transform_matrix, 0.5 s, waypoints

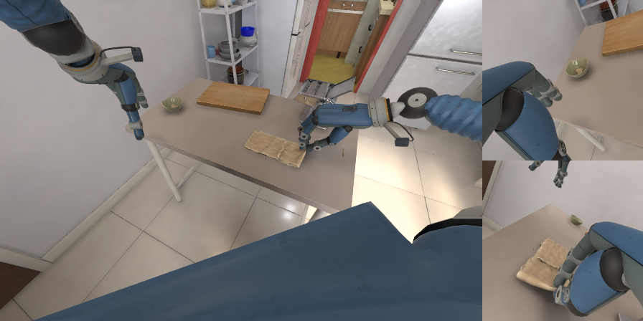R 488 -438 44, 21 22 -95, 66 69 30, 0, tips 28 67 195, 38 92 199, 7 87 197, -22 87 193. L 697 136 167, 0 0 -100, -100 0 0, 154, tips 26 17 196, 37 -167 198, 7 -168 200, -22 -169 194. Camera 92 -30 522, 63 -21 -74, -32 -95 0
right matrix: -0.721 0.662 0.206 0.488 0.693 0.688 0.216 -0.438 0.001 0.299 -0.954 0.044; gripper: 0.000; thumb: 0.028 0.067 0.195; index: 0.038 0.092 0.199; middle: 0.007 0.087 0.197; ring: -0.022 0.087 0.193
left matrix: 0.000 -1.000 -0.002 0.697 -1.000 0.000 0.002 0.136 -0.002 0.002 -1.000 0.167; gripper: 0.154; thumb: 0.026 0.017 0.196; index: 0.037 -0.167 0.198; middle: 0.007 -0.168 0.200; ring: -0.022 -0.169 0.194

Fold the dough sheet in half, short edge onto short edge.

right matrix: -0.721 0.663 0.202 0.484 0.693 0.689 0.212 -0.444 0.002 0.293 -0.956 0.037; thumb: 0.029 0.085 0.188; index: 0.037 0.077 0.194; middle: 0.007 0.085 0.196
left matrix: 0.000 -1.000 -0.001 0.697 -1.000 0.000 0.001 0.136 -0.001 0.001 -1.000 0.167
